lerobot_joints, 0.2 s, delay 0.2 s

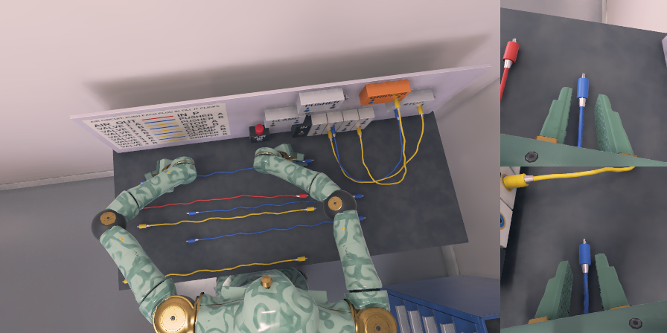R joints 95 -6 -120 54 110 -117 -3, 595 -112 44, 21 -67 -71, -95 -30 0, 26. L joints 93 49 -112 93 98 -123 7, 496 442 44, -5 71 -71, 100 6 -1, 26. Torso joints 252. Base. Camera 269 65 1305, 23 1 -97, 4 -100 0
{"right_j1.pos": 94.7, "right_j2.pos": -6.5, "right_j3.pos": -119.8, "right_j4.pos": 54.1, "right_j5.pos": 109.6, "right_j6.pos": -116.7, "right_j7.pos": -2.9, "right_grip.pos": 24, "left_j1.pos": 93.3, "left_j2.pos": 49.3, "left_j3.pos": -111.7, "left_j4.pos": 93.2, "left_j5.pos": 98.2, "left_j6.pos": -123.3, "left_j7.pos": 7.4, "left_grip.pos": 24, "t1.pos": 252.2, "forward.pos": 0.0, "left.pos": 0.0, "turn_left.pos": 0.0}

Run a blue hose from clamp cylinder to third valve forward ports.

{"right_j1.pos": 91.1, "right_j2.pos": -4.8, "right_j3.pos": -120.2, "right_j4.pos": 50.8, "right_j5.pos": 104.3, "right_j6.pos": -112.2, "right_j7.pos": -6.8, "right_grip.pos": 24, "left_j1.pos": 89.0, "left_j2.pos": 50.6, "left_j3.pos": -110.8, "left_j4.pos": 89.5, "left_j5.pos": 90.8, "left_j6.pos": -116.6, "left_j7.pos": 2.1, "left_grip.pos": 24, "t1.pos": 252.2, "forward.pos": 0.0, "left.pos": 0.1, "turn_left.pos": 0.0}
